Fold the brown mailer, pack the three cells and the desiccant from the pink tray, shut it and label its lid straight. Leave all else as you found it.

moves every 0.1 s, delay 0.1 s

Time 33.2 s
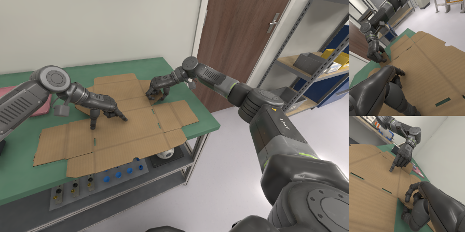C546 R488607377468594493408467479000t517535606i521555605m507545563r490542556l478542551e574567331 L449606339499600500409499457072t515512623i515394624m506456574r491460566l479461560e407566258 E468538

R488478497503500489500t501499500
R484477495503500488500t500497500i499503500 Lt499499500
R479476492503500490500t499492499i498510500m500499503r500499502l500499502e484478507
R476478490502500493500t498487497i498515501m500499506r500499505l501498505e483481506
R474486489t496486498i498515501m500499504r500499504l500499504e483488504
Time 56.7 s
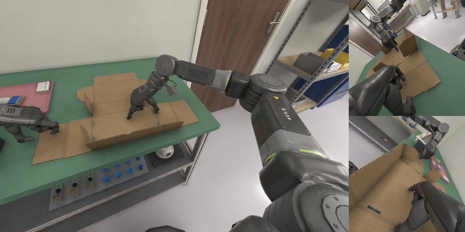C546 R480606352501600502406502465070t515490622i515608623m506544574r490540566l478539559e571557333 L403606318507600504409508458027t517482606i516424608m507456575r490460566l479461560e388569235 E468538

Ri502504498
hold
Rt500503500
Rt500502500
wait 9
Ri501503498
L500501500
L499508500
L498514500499500500500
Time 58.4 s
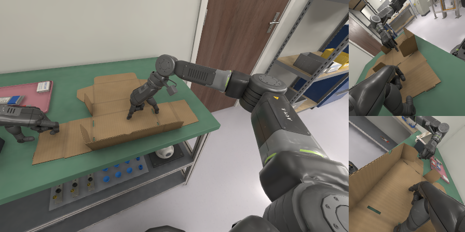C546 R480606352501600502406502465070t515490622i515608623m506544574r490540566l478539559e571557333 L403606318507600504409508458027t517482606i516424608m507456575r490460566l479461560e388569235 E468538

L499513500
L500507500
L502502500
Ri502504498 L503502500
L505501501500501500500
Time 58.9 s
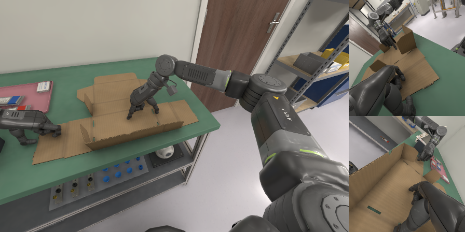C546 R479606352501600502406502465070t515490622i515607623m506544574r490540566l478539559e571557333 L403610319507600503409508458027t517482606i516424608m507456575r490460566l479461560e388570235 E468538

L506501502
hold
Lt499500500
L503502500t499499500
hold
hold
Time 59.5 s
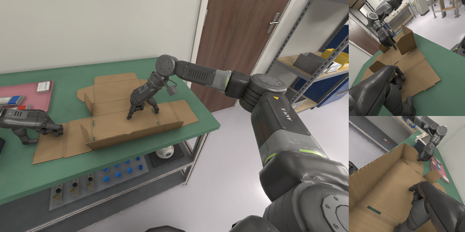C546 R480606353501600502406502465071t515490622i515607623m506544574r490540566l478539559e571557333 L404610319507600503409507459029t516484607i516424608m507456575r490460566l479461560e389570236 E468538

hold
Lt499498499
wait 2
Lt499498499
L503500501
L503498501500500499500t499497499
L504496501501500498500
Ri502504498 L504493501e499496500
L504491501501501498500e499495500
L504488502501501497500
Ri502504498 L505485502502500495500
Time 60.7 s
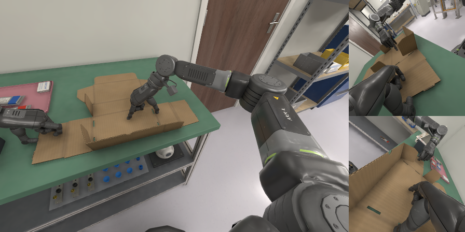C546 R480606353501600502406502465071t515490622i515607623m506544574r490540566l478539559e571557333 L404608319508600504409509458028t516483607i516424608m507456575r490460566l479461560e388569236 E468538

L507480503503500493500
L512475504504500492500
L516473506504501491500
Ri502504498 L520473508505501490500t499496498
L523477509505501490500
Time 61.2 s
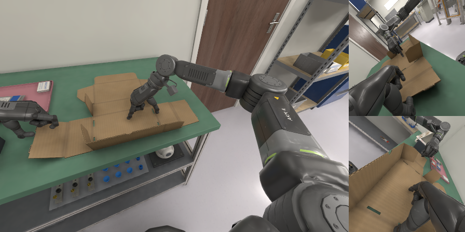C546 R480606353501600502406502465071t515489622i515607623m506544574r490540566l478539559e572557333 L406600320517598508411519458028t516483607i516424608m507456575r490460566l479461560e388568235 E468538

L524483509504501491500
L523489509503501492500
L517495507502500494500
L510499504t499501500
Lt499502501
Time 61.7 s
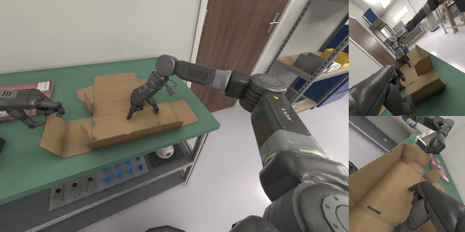C546 R479606353501600502406502465071t515490622i515608623m506544574r490540566l478539559e571557333 L416590324531594514415534461024t516479605i516424608m507456575r490460566l479461560e389569237 E468538

hold
Lt499503501
hold
Lt499503501
hold
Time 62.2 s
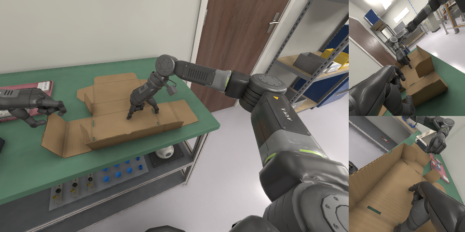C546 R479606353501600502406502465071t515490622i515608623m506544574r490540566l478539559e571557333 L416589324532594515415535461026t516481606i516424608m507456575r490460566l479461560e389570237 E468538

Ri502503498
L497504499499501500500
L489505496498501503500e498494498
L481510492497500506500
L475517489497500508500t500501500
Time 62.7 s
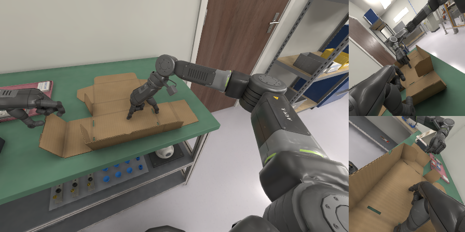C546 R479606353501600502406502465071t515490622i515608623m506544574r490540566l478539559e571557333 L415590323531594513414533461028t515483607i516424608m507456575r490460566l479461560e389569237 E468538

L473524489497500508500t501500500
L478529491497500507500t501499500
L485532493497500505500
L492530496498500503500
L497525498499500502500
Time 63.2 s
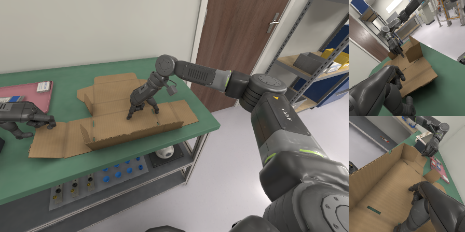C546 R479606352501600502406502465071t515490622i515608623m506544574r490540566l478539559e571557333 L404602319520598509411521459028t516483607i516424608m507456575r490460566l479461560e388570235 E468538

L503514501
L507506503
L511500504501500500500
L512493504501500499500e500497502
L510480503501500498500e499492502
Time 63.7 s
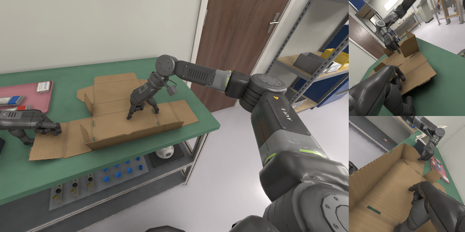C546 R479606352501600502406502465071t515490622i515608623m506544574r490540566l478539559e571557333 L405609319518598508411520459027t516483607i516424608m507456575r490460566l479461560e389573235 E468538

L509467504501500498500e498486504
L514459506e500484507
L522456509500500499500e502482511
Ri501503498 L529457511500500499500
Ri501503498 L534461513501500498500
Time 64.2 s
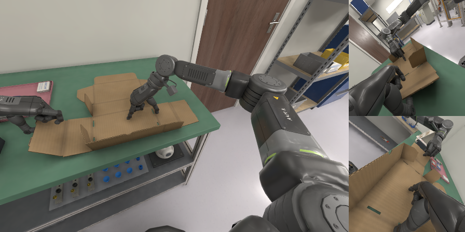C546 R480606353501600502406502465071t515490622i515608623m506544574r490540566l478539559e571557333 L412594322520598509411522460028t516483607i516424608m507456575r490460566l479461560e389567237 E468538

Ri501503498 L539466515502500497500
Ri501503498 L541472516502500496500t500498500i500501500
Ri501502498 L541479516502500496500t501494499i501505499m500500498r500500499l500500499
L540487516502500496500t501489497i501510497m500500497r500500497l501500497e512496517
Ri502502499 L538494515502500496500t501489497i501509497m500500497
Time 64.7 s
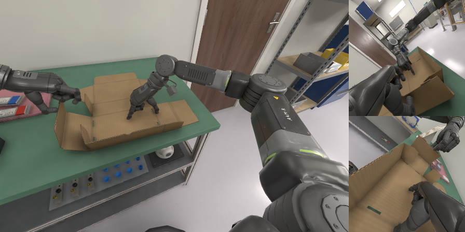C546 R479606352501600502406502465071t515490622i515608623m506544574r490540566l478539559e571557333 L430579330525596511412527460026t516482607i517425607m507456574r490460566l479461560e393562245 E468538

L537500514501500496500t500495499i500504499m500500497r500500497l501500497
L535505514501500496500t500500501i500499502m500500497r500499498
L530508512501500497500t501500501i500499502l500499499
L524510510t501498500i500501500
L516508506501500499500t500502501i499499501m500500505r500501503l500501503
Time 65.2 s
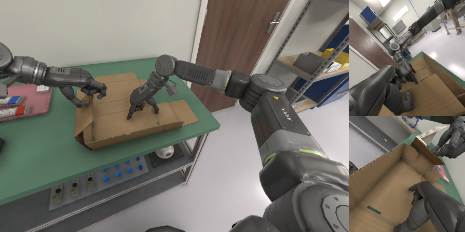C546 R479606352501600502406502465071t515490622i515608623m506544574r490540566l478539559e571557333 L447579337530594513414533461014t517473605i518432607m507456569r490459562l479461556e399564252 E468538

L507504502t500503502
L494497497t500504502r500501503
Rt501502500 L482489492500500502500t500503502i500499500r500500502l500500501
L468486487499500503500t499508502i499495500e486487489
L456488482498500504500t497511502i499493500e482485484
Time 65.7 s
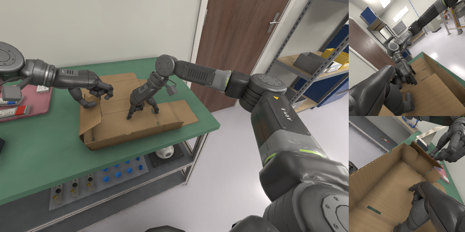C546 R479606352501600502406502465071t515490622i515608623m506544574r490540566l478539559e571557333 L450580338531594513414534461016t517475606i517431608m507456574r490460565l479462559e400564252 E468538

Ri502502499 L450496480497500504500t497511501i499494500
L456505482498500504500t498507499
L464513485499500504500t499503498
L467516486499500503500t501498498
L469511487498500504500t502496499
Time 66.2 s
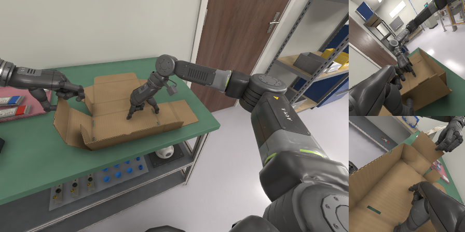C546 R479606352501600502406502465071t516490622i515608623m506544574r490540566l478539559e571557333 L429579329524597511412526460032t514487608i516424608m507456574r490460566l479461559e393561245 E468538

Ri501502499 L471502490497500506500t502496499
L479488494496500508500
L490473498496500508500
L501464501496500508500e507470511
L508464503497500508500e509469513
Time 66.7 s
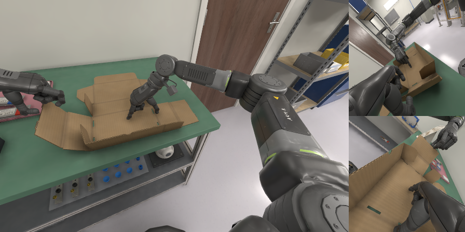C546 R480606352501600502406502465071t516490622i515608623m506544574r490540566l478539559e571557333 L417577325515599506410516459028t516483607i516424608m507456574r490460566l479461559e391557243 E468538

L508473503497500506500e509476511
L505485501
L501495500499500501500
hold
hold
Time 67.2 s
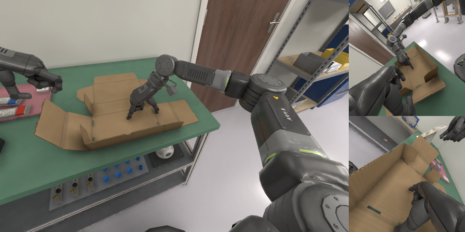C546 R479606352501600502406502465071t516490622i515608623m506544574r490540566l478539559e571557333 L419567326507600502409507459028t516483607i516424608m507456574r490460566l479461559e394548247 E468538

hold
hold
Ri501501499
hold
hold
hold
hold
hold
Ri502501499
hold
hold
hold
hold
hold
hold
hold
hold
Ri501501499
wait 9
R509498499498502503500 L509499503500500501500t500502501i500497500
R519486501496505509500 L518499507499500502500
R538473501495510516500t502501500i501501499 L529498511499500503500t499507509i499492509
R552464498495514520500t500498501i499501500 L534496512499500503500t499505508i499496507
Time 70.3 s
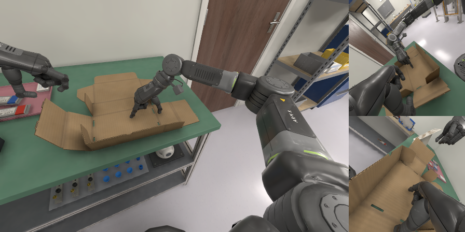C546 R483604352497600499406497467068t516491622i516606624m506544574r490540566l478539559e577557331 L422567327505600502409506459030t516484607i516422608m507456574r490460566l479461559e396547248 E468538

R563467489496518521500t499497501i499501500 L536497512499500504500t499505506i499495508
R560476478497521519500t499497501 L536499512499500504500i500499502
R549489461498526514500 L535505514499500504500t500505507i500493510e521494518
R531499449499528510500 L535512514499500503500t500504506i500497505e521498518
R503507451499522506500i500501500 L532530514499500502500t500505507i500494506e518509515
